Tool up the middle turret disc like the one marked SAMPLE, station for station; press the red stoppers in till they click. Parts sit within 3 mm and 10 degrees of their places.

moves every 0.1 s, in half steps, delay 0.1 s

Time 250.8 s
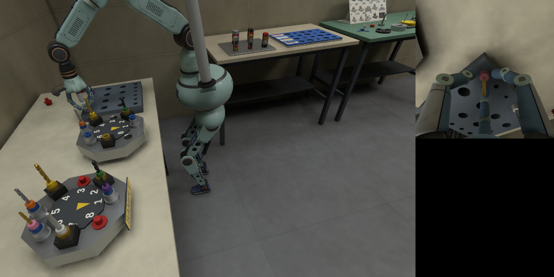C539 R347629475501600500443501582030t500477646i520512646m479512646e407516514

R502506501
hold
hold
R500500500t500505500i496498500m504498500
R500498500
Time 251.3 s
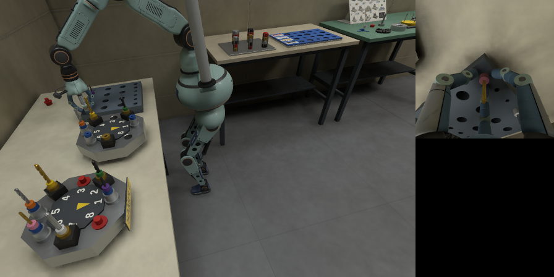C539 R347631475500600500443500582030t500477646i520511646m480512646e406516513

hold
Rt500505500i496498500m504498500
Rt500504500i496498500m504498500
Rt500504500i496498500m504498500
Rt500501500i496498500m504498500
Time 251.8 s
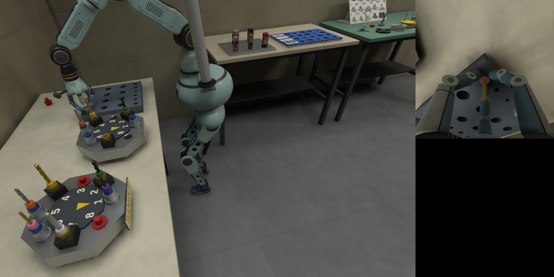C539 R347631475500600500443501582017t500484647i514508647m485509647e406516514

R500496500i499500500m501499500
R500480500t500508496i490494494m510494494
R500460500t500516491i481489487m520488487
R501444498t500522488i475485482m526485481
R503434493i476486483
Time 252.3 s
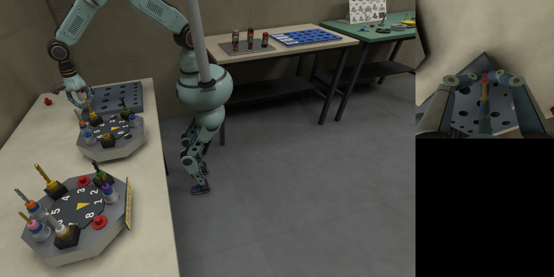C539 R347625475500600500443500582013t500486646i512507646m487508646e408514514

R513426477t500514493i483490490m518489489
R524418458m517489489
R532422440
R538430427m517488489
R541440422t500516492i480489487m519487487
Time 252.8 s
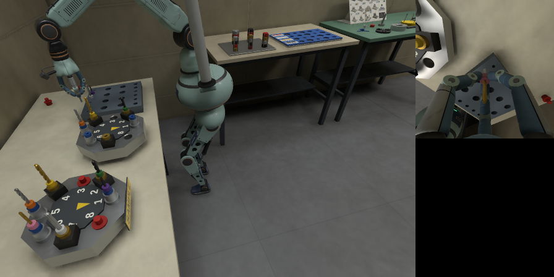C539 R353604465500600500443500582013t500486646i512507646m487508646e416507514

R544446419t500514493i482490489m518488489
R545452417i483490490m517488489
R547456414
R546460411t500515492i482490489m518488488
R546462411
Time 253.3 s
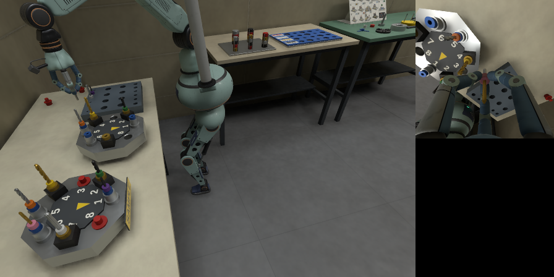C539 R365590442500600500443500582013t500486646i512507646m487508646e422507506

R548468410t500514493i483491490m517488489
R548478410t500516492i481489488m520487487
R549496408t500518490i479488485m522486485
R548516412t500520488i476486483m524484482
R539546426
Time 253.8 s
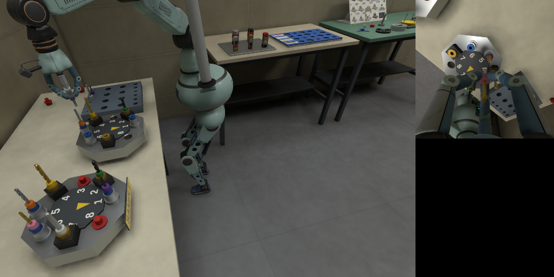C539 R378585417500600500443500582012t500486646i512507646m487508646e426515492

R528570445
R516572470
R506560487
R502538496
R500518500t500514493i483490490m518488489
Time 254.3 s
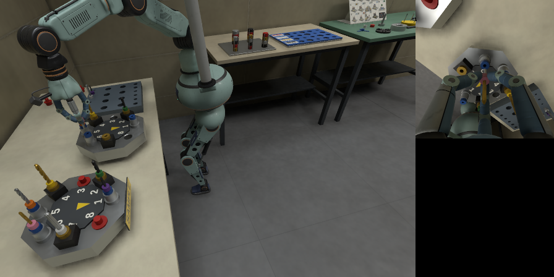C539 R384601407500600500443500582012t500486646i512507645m487508646e426526482

R500506500i484490490m517488489
hold
R500500500
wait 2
R500506500
R500514500
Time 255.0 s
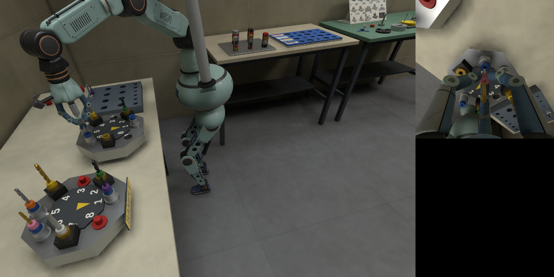C539 R384603407500600500443500582013t500486646i512507646m487508646e426526482

R500518500
R500520500
R500524500
R500528500
R500530500
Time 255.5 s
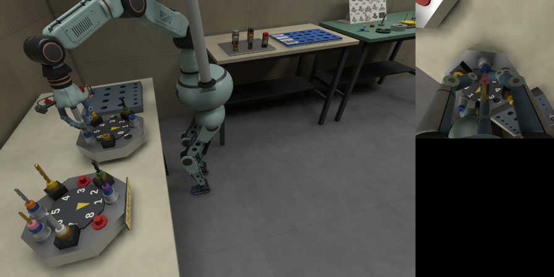C539 R384608407500600500443500582013t500486646i512507646m487508646e426527481

R500528500
R500518500
hold
Rt500515492i483490489m518487488
Rt500517491i480488487m521486486
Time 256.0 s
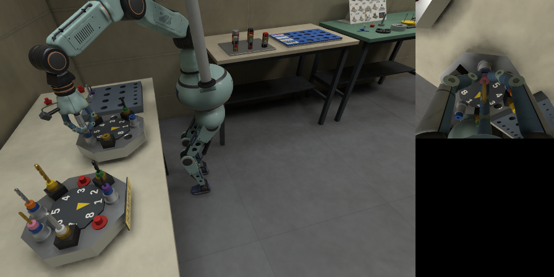C539 R384613407500600500443501582012t500486646i512507646m487508646e425529481

Rt500514493i484491490m517489489
Rt500505498i494497497m506496497
R500496500t500499500i501501500m499501500
R499476502t500497500i503502500m497502500
R499450502t500495500i504502500m496502500
R497422507t500492500i507504500m494503500
R494408517m495502500
R485408537t500496500
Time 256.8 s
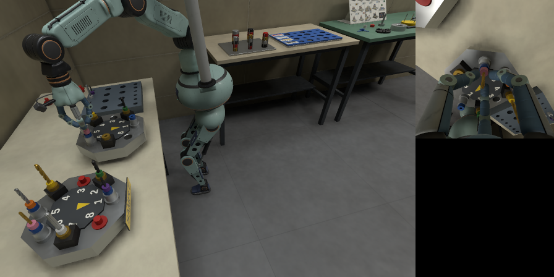C539 R383603408500600499443501582023t500480646i516509646m483510646e426525482

R477420555500498500500
R467450575501496498500
R463480589501494498500
R460502596500494500500
R459512598502494501500
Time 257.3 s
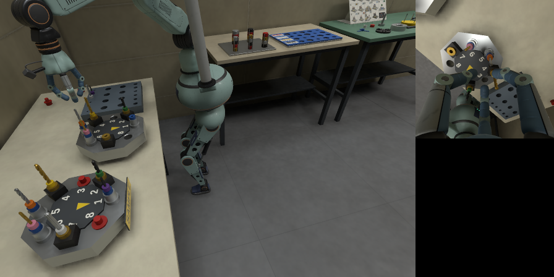C539 R377586424501600499441501581031t500476646i520512646m479512646e426512495

R459518598502494501500
R461518594502494501500
R461518594502492501500
R460516596500492500500
R460516596500492500500
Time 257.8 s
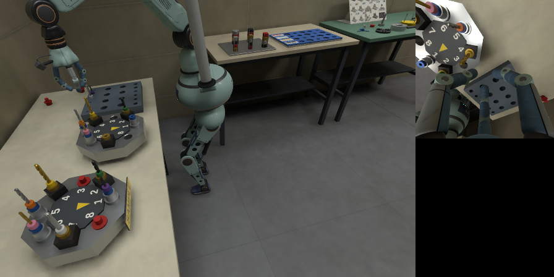C539 R366591450500600499436501577031t500476646i520512646m479512646e424503510

R461516594502492501500
R461518594502492501500
R458518595502492501500
R459518598502492501500
R460516596502492501500
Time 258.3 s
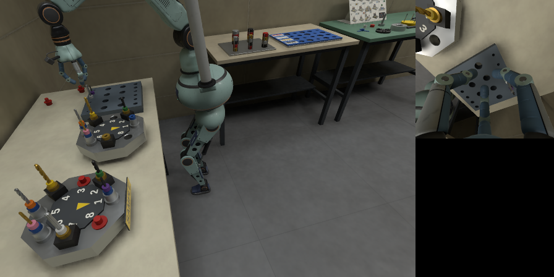C539 R355595477500600499430501572031t500476646i520512646m479512646e422499522

R461516594500494500500
R461518594500494500500
R461520594502494501500
R461524594502494501500
R462534586502496501500
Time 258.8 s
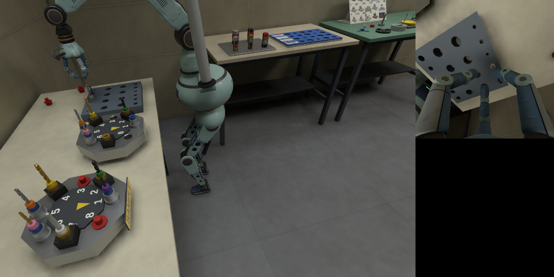C539 R344600503500600499426501567031t500476646i520512646m479512646e417500531

R466546577502496501500
R477552553
R487550527
R496532509
R499518502
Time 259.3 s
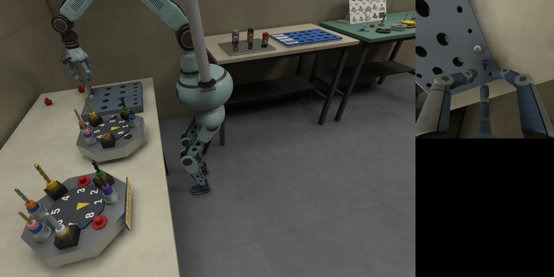C539 R337612520500600500424501565031t500476646i520512646m479512646e410505536

R500506500
hold
hold
R501522498
R502544496
